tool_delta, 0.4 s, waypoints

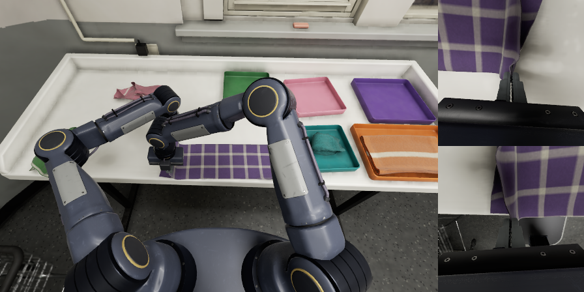R -183 684 352, -10 100 -1, 99 10 4, 2. L -189 686 489, -11 99 0, -99 -11 -3, 2. Base. Head 0 56. Camera 749, 0 83 56, 100 0 0

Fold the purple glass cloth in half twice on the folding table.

R501485517491500500499 L500514516510501500499 B500500500 E500500
